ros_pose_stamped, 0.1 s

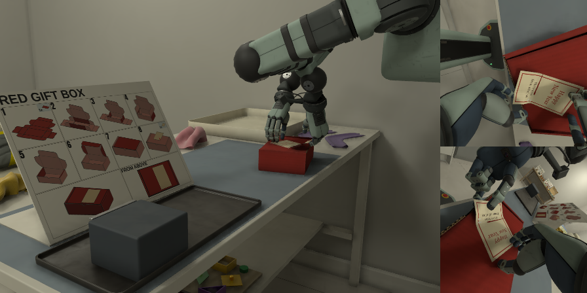R 480 -44 857, 1 2 -100, -20 98 2, 39, tips 13 14 104, 17 65 105, 4 66 105, -11 66 102. L 379 -50 873, 60 -58 -55, 62 -10 78, 15, tips 13 -20 104, 13 -59 105, 5 -36 62, -8 -33 56. Base. Camera -219 1002 1123, 66 -72 -23, -74 -67 1
right_pose: {position: {x: 0.4795, y: -0.0444, z: 0.8570}, orientation: {x: -0.099, y: 0.995, z: 0.009, w: 0.007}}
right_gripper: {position: 0.0391}
right_thumb: {thumb_x: 0.0126, thumb_y: 0.0138, thumb_z: 0.1044}
right_index: {index_x: 0.0169, index_y: 0.0652, index_z: 0.1046}
right_middle: {middle_x: 0.0035, middle_y: 0.0658, middle_z: 0.1051}
right_ring: {ring_x: -0.0107, ring_y: 0.0659, ring_z: 0.1022}
left_pose: {position: {x: 0.3792, y: -0.0499, z: 0.8735}, orientation: {x: 0.736, y: 0.485, z: 0.103, w: 0.461}}
left_gripper: {position: 0.0155}
left_thumb: {thumb_x: 0.0129, thumb_y: -0.0198, thumb_z: 0.1042}
left_index: {index_x: 0.0130, index_y: -0.0593, index_z: 0.1052}
left_middle: {middle_x: 0.0053, middle_y: -0.0365, middle_z: 0.0622}
left_ring: {ring_x: -0.0082, ring_y: -0.0335, ring_z: 0.0555}
base: {forward: 0.0000, left: 0.0000, turn_left: 0.000}

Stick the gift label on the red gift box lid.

right_pose: {position: {x: 0.4775, y: -0.0476, z: 0.8466}, orientation: {x: -0.098, y: 0.995, z: 0.001, w: 0.000}}
right_gripper: {position: 0.0431}
right_thumb: {thumb_x: 0.0132, thumb_y: 0.0128, thumb_z: 0.1047}
right_index: {index_x: 0.0179, index_y: 0.0652, index_z: 0.1047}
right_middle: {middle_x: 0.0025, middle_y: 0.0707, middle_z: 0.1074}
right_ring: {ring_x: -0.0106, ring_y: 0.0656, ring_z: 0.1022}
left_pose: {position: {x: 0.3881, y: -0.0427, z: 0.8747}, orientation: {x: 0.738, y: 0.490, z: 0.095, w: 0.454}}
left_gripper: {position: 0.0159}
left_thumb: {thumb_x: 0.0128, thumb_y: -0.0192, thumb_z: 0.1040}
left_middle: {middle_x: 0.0055, middle_y: -0.0365, middle_z: 0.0623}
left_ring: {ring_x: -0.0082, ring_y: -0.0335, ring_z: 0.0556}
